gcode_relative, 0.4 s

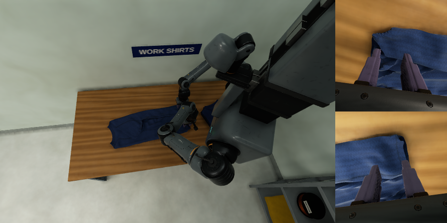R 302 -269 77, 0 0 -100, -79 -61 0, 37. L 190 -129 77, 1 0 -100, 79 62 0, 37. Base. Camera 230 408 1271, 11 -43 -89, -91 -40 8

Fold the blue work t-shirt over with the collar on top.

T1 G91 G1 X-6.0 Y-5.4 Z-3.8 A0.0 B0.0 C0.0 S40.2
T2 G91 G1 X-5.8 Y-4.7 Z-4.1 A0.0 B0.0 C0.0 S39.6
